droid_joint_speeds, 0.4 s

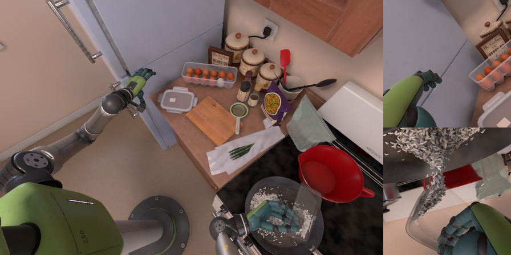R joints 79 63 -108 121 -22 -92 -16, 554 -404 184, 44 -80 40, 86 25 -44, 0, tips 15 39 124, 22 51 124, 5 54 125, -13 56 123, -27 59 109. L joints 22 36 -8 130 0 -93 40, 539 352 172, 42 21 -88, -79 -39 -47, 96, tips 15 28 113, 21 -122 113, 4 -123 115, -13 -123 111, -29 -119 90. Camera 368 -218 830, 25 38 -89, 75 -66 -8

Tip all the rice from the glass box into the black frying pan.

[0.00, -0.13, -0.13, -0.09, -0.23, -0.11, -0.45, 1.00, 0.000, 0.000, 0.000, 0.000, 0.000, 0.000, 0.000, 0.000, 0.000, 0.000, 0.000, 0.000, 0.000, 0.000, 0.000, 0.00, 0.00, 0.00, 0.00, 0.00, 0.00, 0.00, 0.00, 0.000, 0.000, 0.000, 0.000, 0.000, 0.000, 0.000, 0.000, 0.000, 0.000, 0.000, 0.000, 0.000, 0.000, 0.000]
